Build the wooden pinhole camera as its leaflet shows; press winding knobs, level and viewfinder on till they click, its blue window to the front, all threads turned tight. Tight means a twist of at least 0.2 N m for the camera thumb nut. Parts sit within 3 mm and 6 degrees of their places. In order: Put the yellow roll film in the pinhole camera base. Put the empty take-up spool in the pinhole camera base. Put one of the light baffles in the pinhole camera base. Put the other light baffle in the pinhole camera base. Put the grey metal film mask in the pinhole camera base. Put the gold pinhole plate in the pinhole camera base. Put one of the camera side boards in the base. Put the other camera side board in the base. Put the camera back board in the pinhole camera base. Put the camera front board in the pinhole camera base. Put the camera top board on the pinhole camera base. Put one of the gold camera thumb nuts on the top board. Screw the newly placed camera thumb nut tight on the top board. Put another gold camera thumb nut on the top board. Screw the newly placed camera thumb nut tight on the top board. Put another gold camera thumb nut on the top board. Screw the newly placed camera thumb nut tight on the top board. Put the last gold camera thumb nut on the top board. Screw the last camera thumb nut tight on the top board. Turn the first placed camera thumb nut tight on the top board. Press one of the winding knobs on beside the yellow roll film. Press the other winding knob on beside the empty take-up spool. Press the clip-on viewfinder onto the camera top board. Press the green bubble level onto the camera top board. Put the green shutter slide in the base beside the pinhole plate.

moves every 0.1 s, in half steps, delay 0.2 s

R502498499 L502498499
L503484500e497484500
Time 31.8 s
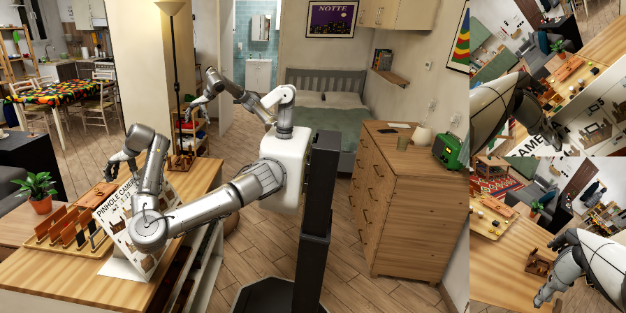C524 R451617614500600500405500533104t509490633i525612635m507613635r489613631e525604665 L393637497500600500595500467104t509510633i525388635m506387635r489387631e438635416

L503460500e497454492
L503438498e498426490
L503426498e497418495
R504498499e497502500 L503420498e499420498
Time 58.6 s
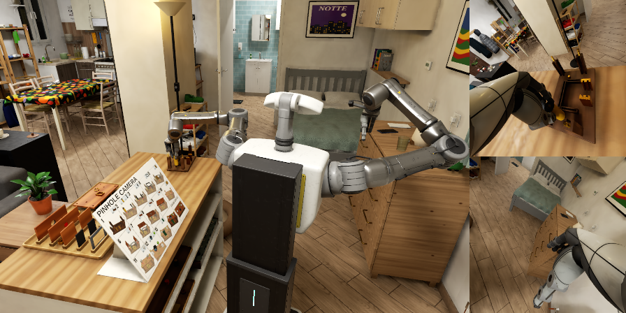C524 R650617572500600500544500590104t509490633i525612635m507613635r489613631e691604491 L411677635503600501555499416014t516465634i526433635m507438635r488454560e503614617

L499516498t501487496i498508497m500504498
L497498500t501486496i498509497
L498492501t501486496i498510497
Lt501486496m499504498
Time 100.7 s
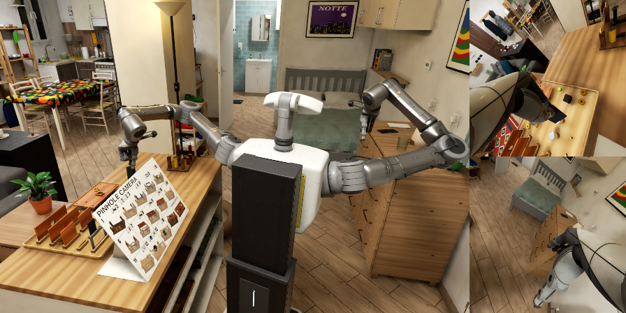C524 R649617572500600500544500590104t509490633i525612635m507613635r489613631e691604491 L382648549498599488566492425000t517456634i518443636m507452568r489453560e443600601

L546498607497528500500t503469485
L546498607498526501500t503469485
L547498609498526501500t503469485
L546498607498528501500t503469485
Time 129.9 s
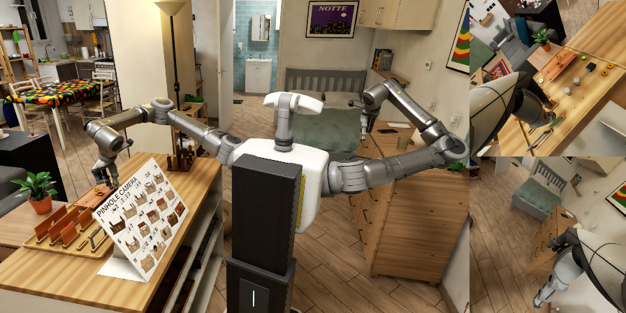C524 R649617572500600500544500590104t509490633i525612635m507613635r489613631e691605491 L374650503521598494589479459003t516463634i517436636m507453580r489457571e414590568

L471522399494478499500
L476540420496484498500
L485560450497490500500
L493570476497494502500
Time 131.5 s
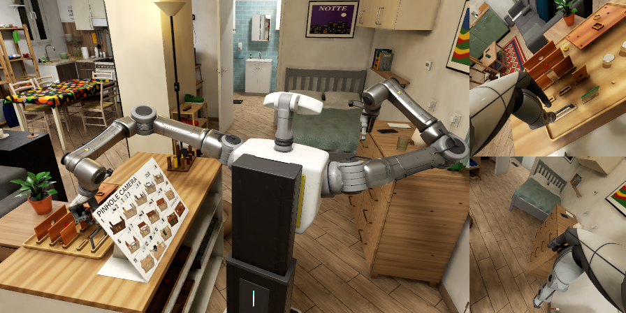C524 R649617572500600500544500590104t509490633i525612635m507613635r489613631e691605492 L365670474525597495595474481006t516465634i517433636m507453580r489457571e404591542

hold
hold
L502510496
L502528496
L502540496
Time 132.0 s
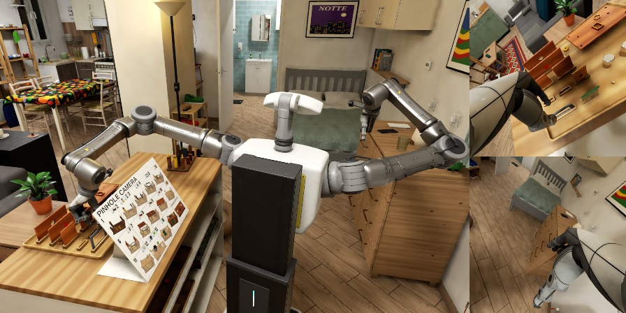C524 R650617572500600500544500590104t509490633i525612635m507613635r489613631e691605491 L365670474525597495595474481012t515469634i517430636m507453580r489457571e404591542

L500542497
L500530497
hold
hold
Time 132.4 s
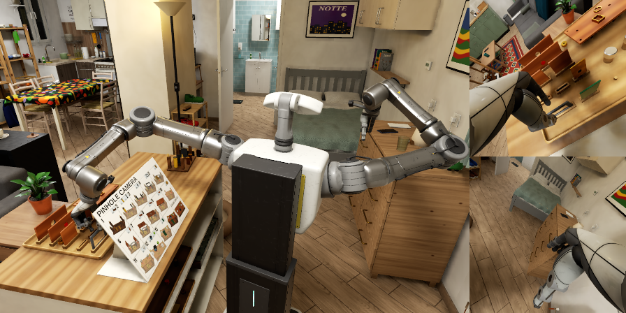C524 R649617572500600500544500590104t509490633i525612635m507613635r489613631e691605491 L365678473525597495595474481012t515469634i517430636m507453580r489457571e403593540

L500498497
hold
hold
L500500497
hold
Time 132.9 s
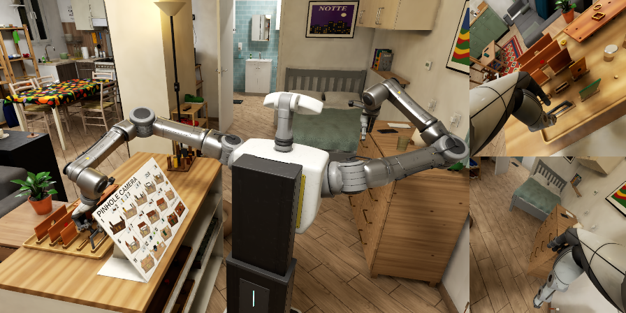C524 R650617572500600500544500590104t509490633i525612635m507613635r489613631e691605492 L365679473525597495595474481012t515469634i517430636m507453580r489457571e403593540

L502500496
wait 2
Li500501500
Lt500496500i500504500
Lt501495500i500505500
Li501506500
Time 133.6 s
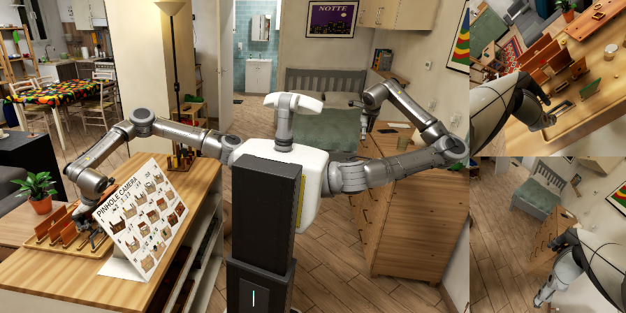C524 R650617572500600500544500590104t509490633i525612635m507613635r489613631e691605492 L366679473525597495595474481011t515469634i517430636m507453580r489457571e403593540

Lt501496500i501506500
Li501506500
Lt500497500i500506500
Lt500497500i500506500
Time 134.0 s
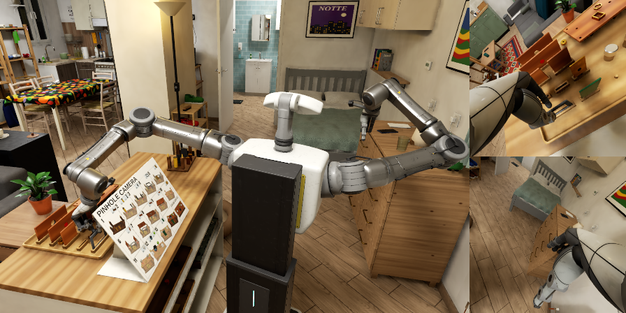C524 R650617572500600500544500590104t509490633i525612635m507613635r489613631e691605492 L366679473525597495595474481002t516463634i517437636m507453580r489457571e403593540

Lt501496500i501505499
Lt500498500i500503499
Lt501488496i502514495m500500499r500500499
Lt503476490i505526488m500500496r500500497
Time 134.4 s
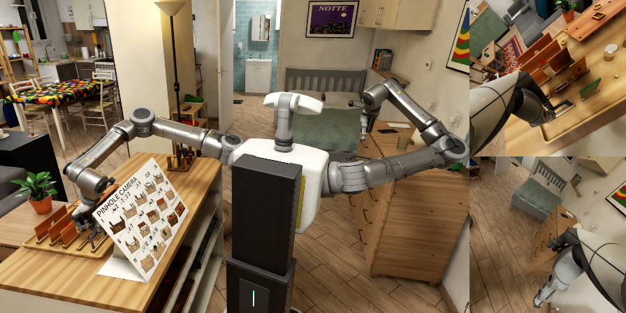C524 R650617572500600500544500590104t509490633i525612635m507613635r489613631e691605492 L366679473525597495595474481000t517461635i518443636m507453580r489457571e403593540

Lt504468484i507533482
L500486497t504469485m500500497r500500497
L502466499t504469485i507533482m500500497r500500497
L500440497t504469485m500500497r500500497
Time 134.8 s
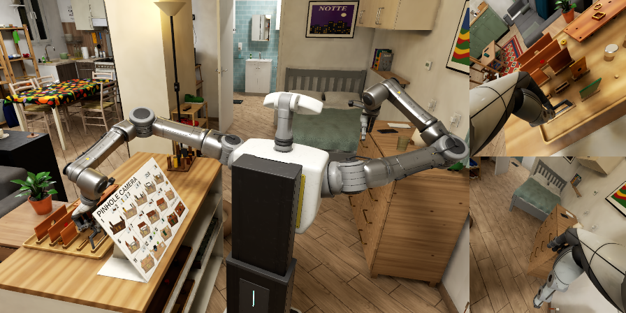C524 R649617572500600500544500590104t509490633i525612635m507613635r489613631e691605492 L365679473525597495595475481000t517459634i518445635m507453576r489457568e403593540

L502422496t504469485m500500497r500500497
L502408496t503470486m500500497r500499497
L500402497t503470486m500500497r500499497
L499410496t503470486m500500497
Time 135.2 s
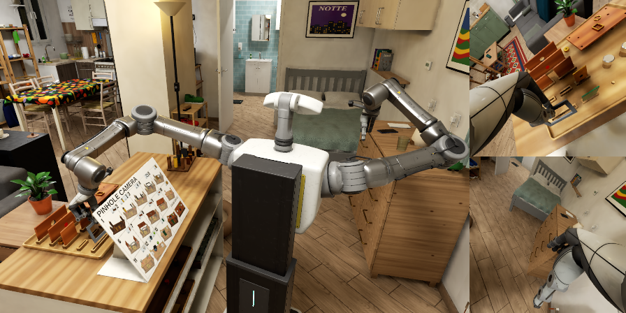C524 R650617572500600500544500590104t509490633i525612635m507613635r489613631e691605492 L365666473525597494595475481000t517458633i518445636m507453573r489456564e404591543

L500424497t503470486m500499497r500499498
L500450497t503470486
L500476497t503470486r500499499
Lt503470486r499498499
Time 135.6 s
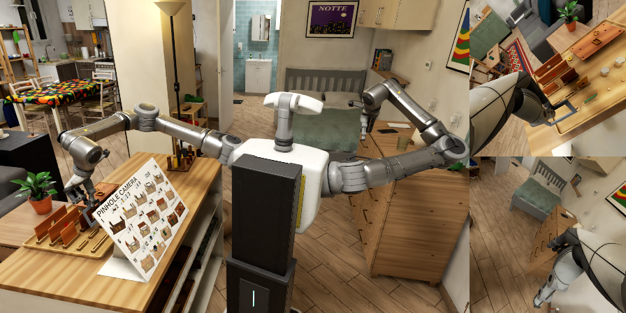C524 R650617572500600500544500590104t509490633i525612635m507613635r489613631e691605492 L365649473525597494595474481000t517458633i518445636m507452569r489455561e405589545

Lt503470486
Lt503470486
L506498515t503470486
L512498545t503470486
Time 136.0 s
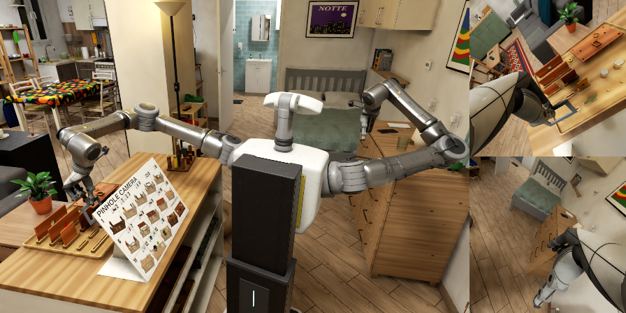C524 R649617572500600500544500590104t509490633i525612635m507613635r489613631e691605491 L365648473525597495595474481000t517458633i518445636m507452568r489453560e405589545

L519498579503498500500t503470486
L524498600t503470486
L528498610503498500500t503470486e543510604
L526498611t503470486
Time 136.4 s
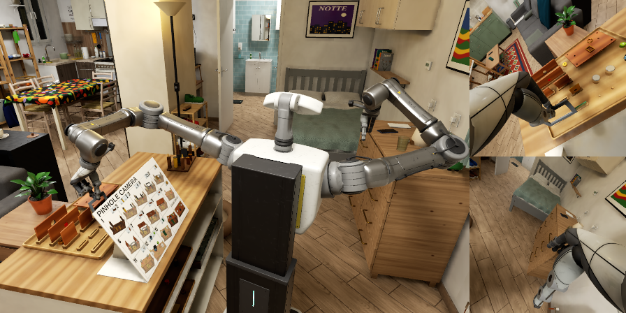C524 R650617571500600500544500590104t509490633i525612635m507613635r489613631e691605491 L368648485524597496595475482000t517458633i518445636m507452568r488453560e408589553

L525498609502498499500t503470486
L526498611502496499500t503470486
L527498613503496500500t503470486
L527498613t503470486
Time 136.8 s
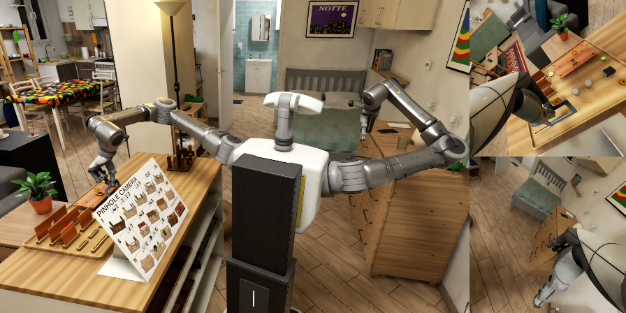C524 R649617572500600500544500590104t509490633i525612635m507613635r489613631e691604491 L373648508524597496596476483000t517458633i518445636m507452568r488453560e418591574

L526496611504498499500t503470486
L528496610t503470486
L528498610503498500500t503470486e588526570
L526498611503498500500t503470486
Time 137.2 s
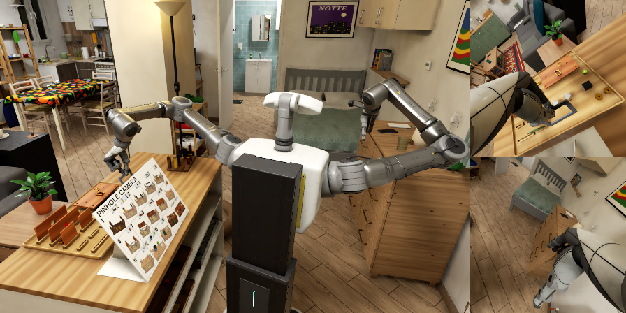C524 R650617572500600500544500590104t509490633i525612635m507613635r489613631e691604491 L379647532523597498596477485000t517458633i518445636m507452568r488453560e433594593

L526498611503498500500t503470486
L526498611503498500500t503470486
L526498611503498500500t503470486
L526498611503498500500t503470486
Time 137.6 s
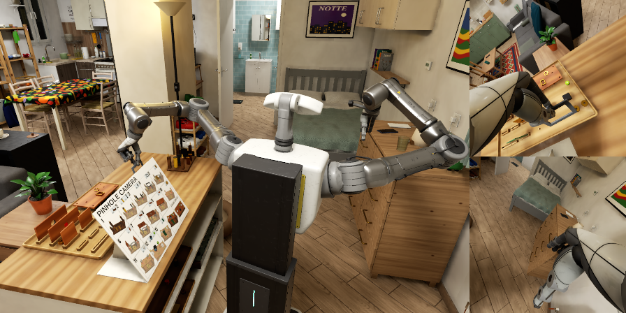C524 R650617572500600500544500590104t509490633i525612635m507613635r489613631e691605491 L384647555523597500596478486000t517458633i518445636m507452568r488453560e452599606

L526498611503498500500t503470486
L526498611503498500500t503470486
L526498611503498500500t503470486
L528498610503498500500t503470486
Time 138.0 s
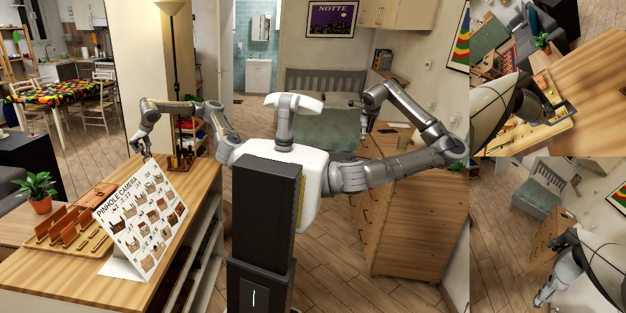C524 R650617572500600500544500590104t509490633i525612635m507613635r489613631e691605491 L390647579522598501597478487000t517458633i518445636m507452568r488453560e470604614

L526498611503498500500t503470486
L526496611503498500500t503470486
L526496611504498502500t503470486
L526498611504498502500t503470486
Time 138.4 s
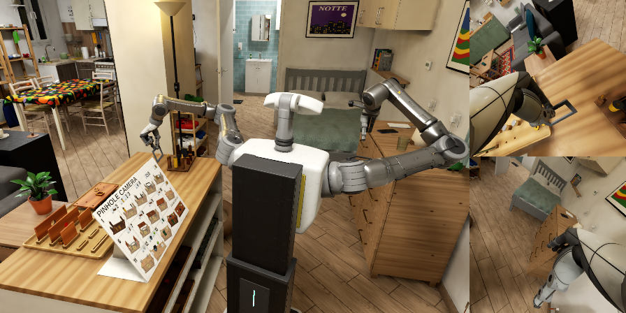C524 R650617572500600500544500590104t509490633i525612635m507613635r489613631e691604491 L395647602522598502597479489000t517458633i518445636m507452568r488453560e486609617

L526498611t503470486
L526498611503498500500t503470486
L526498611t503470486
L525498609504496502500t503470486
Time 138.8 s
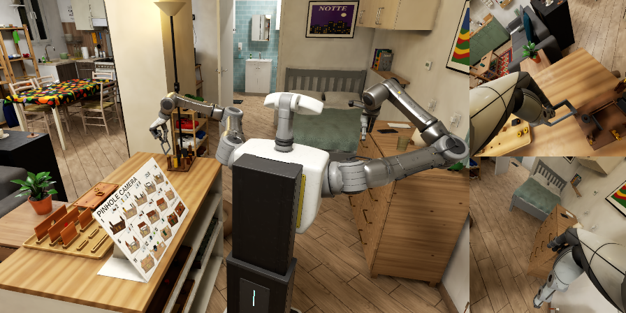C524 R650617572500600500544500590104t509490633i525612635m507613635r489613631e691604491 L401647626521598504597479490000t517458633i518445636m507452568r488453560e495613617

L523510599t503470486e514514500
L519530579t503470486
L512552548t503470486
L504570519503500500500t503470486
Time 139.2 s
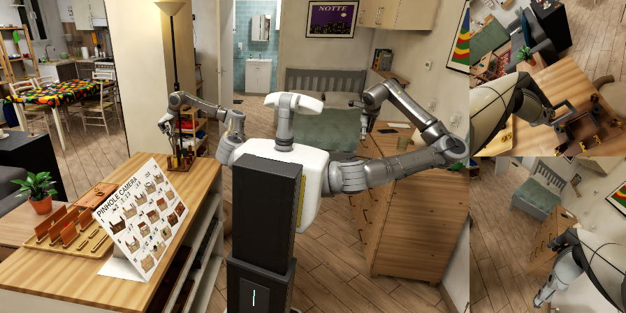C524 R650617572500600500544500590104t509490633i525612635m507613635r489613631e691604491 L406649647520598505598480492000t517458633i518445636m507452568r488453560e498616617

L500574503t503470486
L498572497t503470486
L499558496t503470486
L500538497t503470486
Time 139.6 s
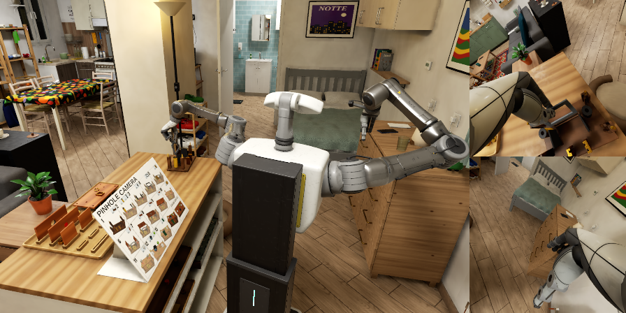C524 R650617572500600500544500590104t509490633i525612635m507613635r489613631e691604491 L407663652520598506598480491000t517458633i518445636m507452568r488453560e500624617

L500518497t503470486
L500506497t503470486
Lt503470486
Lt503470486
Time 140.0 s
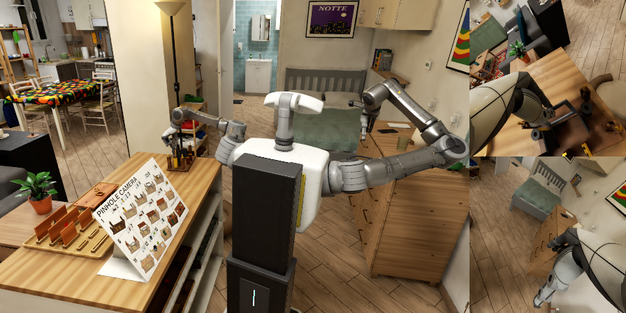C524 R650617572500600500544500590104t509490633i525612635m507613635r489613631e691604491 L407670652520598506598480491000t517458633i518445636m507452568r488453560e500630617

Lt503470486
Lt503470486
L500496497t503470486
Lt503470486
Lt503470486
Lt503470486
L499496498t503470486
Lt503470486
L500498497t503470486
L500502497501498502500t503470486
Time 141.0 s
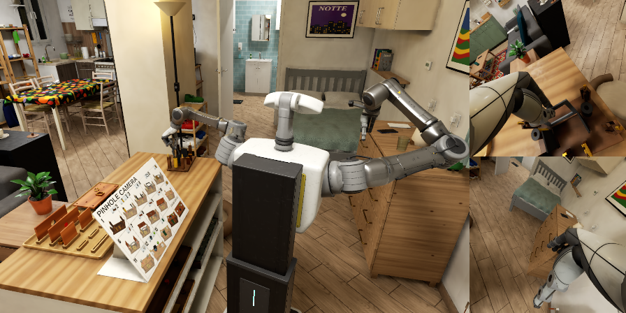C524 R650617572500600500544500590104t509490633i525612635m507613635r489613631e691604491 L407670652520598506598481491000t517458633i518445636m507452568r488453560e500630617

L500506497500498503500t503470486e509506499
L500508497500500503500t503470486
L500508497t503470486
L499508498t503470486
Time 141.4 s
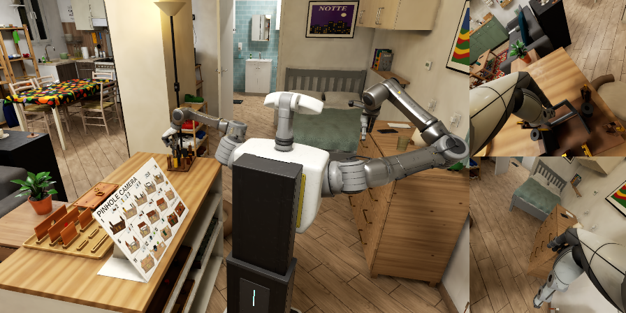C524 R650617572500600500544500590104t509490633i525612635m507613635r489613631e691604491 L407671652519598506598482492000t517458633i518445636m507452568r488453560e501631617

L499506498t503470486
L499504498t503470486
L498502497t503470486
L496500498t503470486
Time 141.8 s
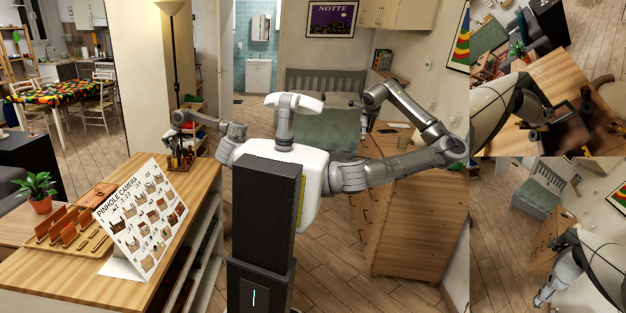C524 R650617572500600500544500590104t509490633i525612635m507613635r489613631e691604491 L407673652518598506598482492000t517458633i518445636m507452568r488453560e501632616

L493498497t503470486
L496498498501500502500t503470486
L498498497502500506500t503470486
L507498495502498510500t503470486
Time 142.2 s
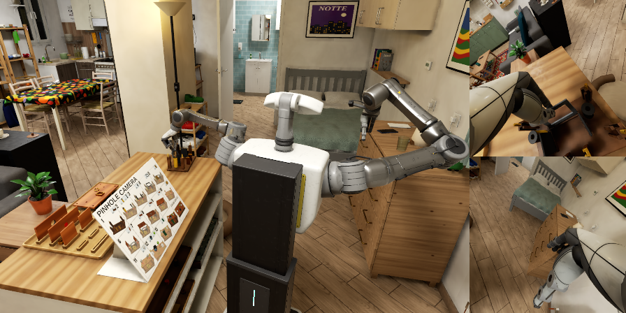C524 R650617572500600500544500590104t509490633i525612635m507613635r489613631e691604491 L406674652518598506598482492000t517458633i518445636m507452568r488453560e500632616

L513496494502498513500t503470486
L514496492501498516500t503470486
L514498492501500516500t503470486
L513500494502500513500t503471486i507534481
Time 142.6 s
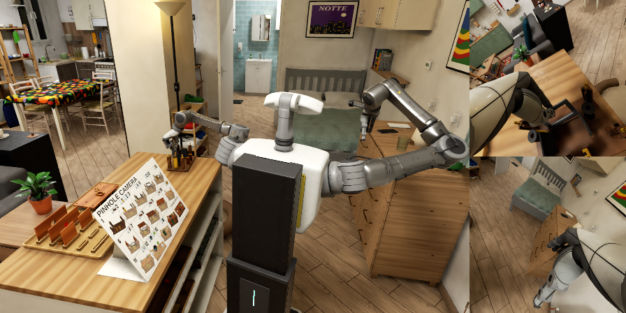C524 R650617572500600500544500590104t509490633i525612635m507613635r489613631e691604491 L407674652511599507599489493000t517458633i518444636m507452568r488453560e504635616

L513500494502498513500t503471486
L514500495498498514500t503471486
L514500500495500513500t503471486
L509502503494500509500t503471486
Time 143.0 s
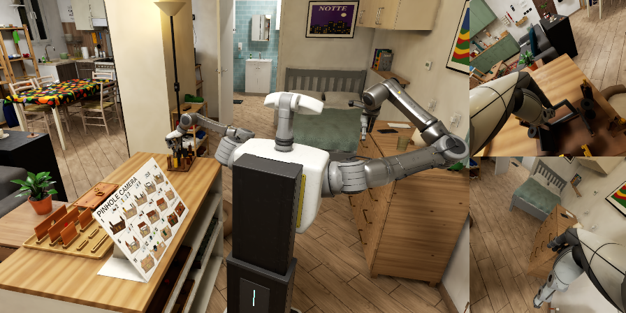C524 R650617572500600500544500590104t509490633i525612635m507613635r489613631e691604491 L409674651501600509600500493000t517458633i518445636m507452568r488453560e511640614

L503504505492500503500t503471486
L501506504491500501500t503471486
L500506503t503471486
L501506502498500501500t503471486
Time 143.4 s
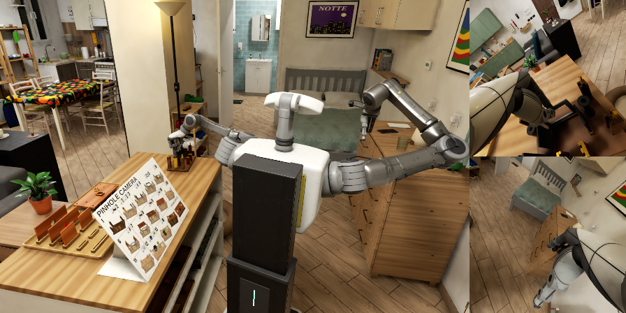C524 R650617572500600500544500590104t509490633i525612635m507613635r489613631e691604491 L410674652495600503600505493000t517458633i518444636m507452568r488453560e514644612

L503504500500500503500t503471486
L502504499t503471486
L500504497t503471486
L500502497t503471486
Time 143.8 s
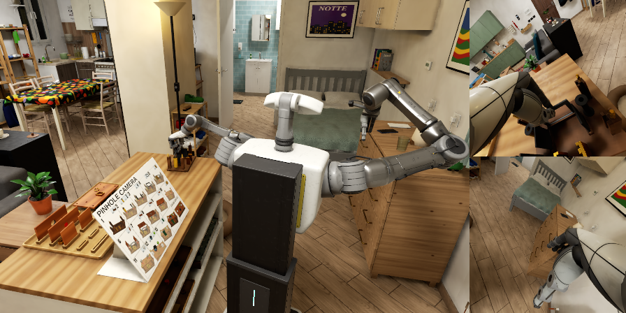C524 R650617572500600500544500590104t509490633i525612635m507613635r489613631e691604491 L411676653494600502600506493000t517458633i518444636m507452568r488453560e513646611

L500500497t503471486
Lt503471486
Lt503471486
Lt502477490i505526487
Lt500492498i501509497
Lt500501500i500499500
hold
Lt500501500
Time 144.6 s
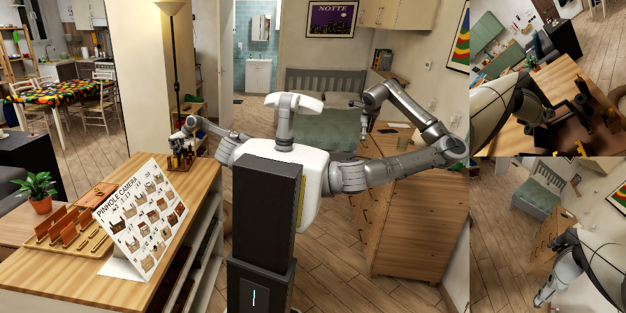C524 R650617572500600500544500590104t509490633i525612635m507613635r489613631e691604491 L411677652493600502600507493000t517458633i518444636m507452568r488453560e514647611

Li500500499
Lt500502499i500498499
Lt499505499i499493499m500500502r500502503
Lt499506500i499492500m500503505r500501505
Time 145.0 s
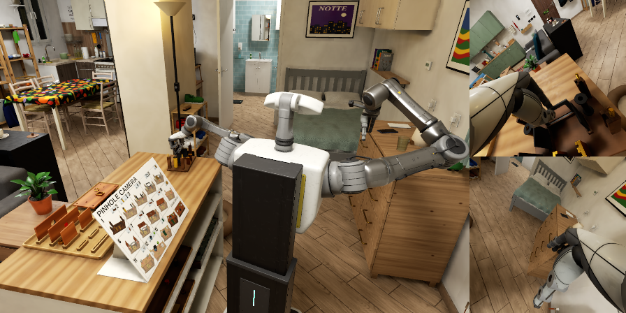C524 R650617572500600500544500590104t509490633i525612635m507613635r489613631e691604491 L411677652494600502600506493000t517460634i518442636m507452568r488453560e514647611

Lt499503501i499495500m500501507r500501506
L499494498t500500501i500499501m500500504r501501506
L499468498t500498501m500500502r501501505
L500438497t500498500i500501500m499500502r500502504e504462509
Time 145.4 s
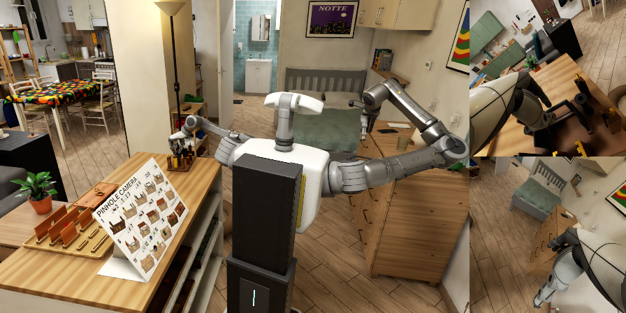C524 R650617572500600500544500590104t509490633i525612635m507613635r489613631e691604491 L411677652494600502600506493005t516466634i517435635m507454573r488454565e514647611

L500416497e502446513
L498408494t500499500m500500502
L490410475m500500502
L484420453m500500502
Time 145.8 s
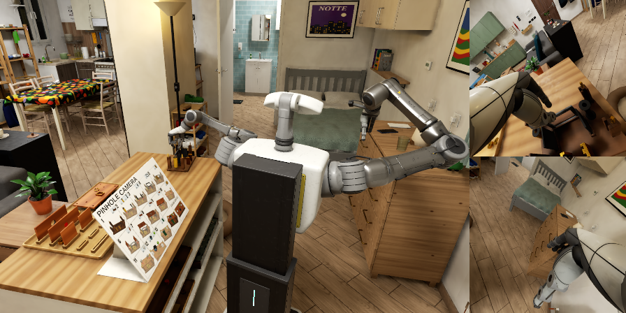C524 R650617572500600500544500590104t509490633i525612635m507613635r489613631e691604491 L411667652494600502600507493003t516464634i517436635m507453576r489457571e514640613

L473448423499502498500m500500502
L464476403m500500502
L458494390499502496500e485478506
L459498389499502496500
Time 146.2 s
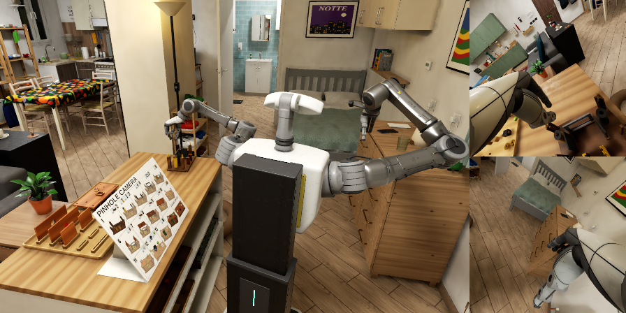C524 R650617572500600500544500590104t509490633i525612635m507613635r489613631e691604491 L408651644494600502600506492003t516463634i517436635m507453579r489457571e512631615

L461500388
L461500388498502497500
L459498389498502497500
L459498389498504497500
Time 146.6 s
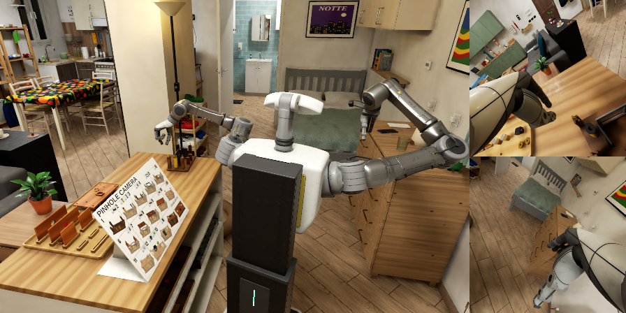C524 R650617571500600500544500590104t509490633i525612635m507613635r489613631e691604491 L400651622496600502599504491003t516463634i517436635m507453580r489457571e507626616

L459498389
L459498389500502497500
L461498388499502496500
L461498388
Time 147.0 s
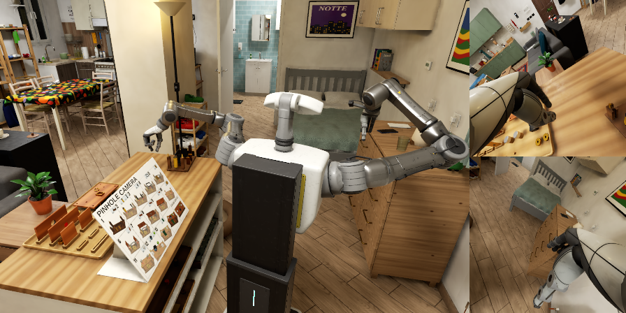C524 R650617572500600500544500590104t509490633i525612635m507613635r489613631e691604491 L391651600498600501599502488003t516463634i517436635m507453580r489457571e494621618

L461498388499502498500
L459498389499502498500
L461498388498502497500
L461498388498502497500
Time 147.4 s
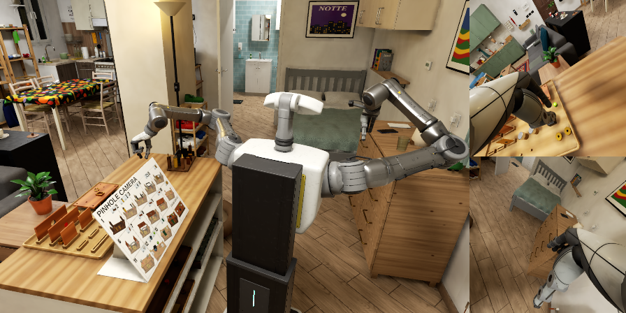C524 R650617572500600500544500590104t509490633i525612635m507613635r489613631e691604491 L383651577500600501599500487003t516463634i517436635m507453580r489457571e476615616

L461498388500502497500
L461498388500502497500
L462498390499502498500
L462498390499502498500
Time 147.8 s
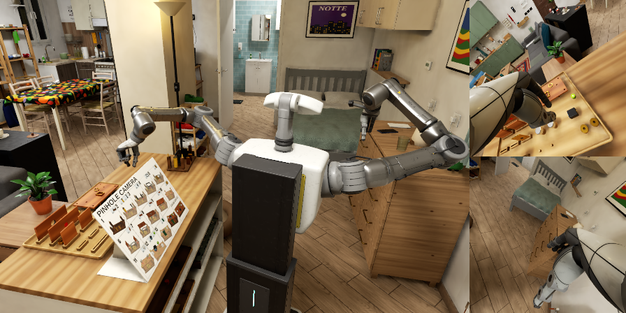C524 R650617572500600500544500590104t509490633i525612635m507613635r489613631e691605491 L375651555503600500599498485003t516463634i517436635m507453580r489457571e454608608

L461498388499502498500
L461498388499502498500
L462498390499502498500
L463502391499502498500
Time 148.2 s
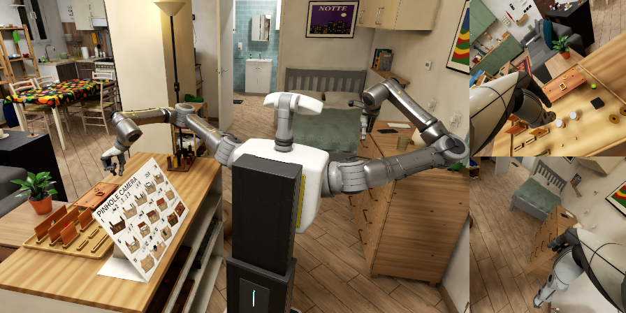C524 R650617572500600500544500590104t509490633i525612635m507613635r489613631e691605491 L367651533505600500598495483003t516463634i517436635m507453580r489457571e433602595

L467518404499502498500
L473536419
L483556448500502500500
L492568474
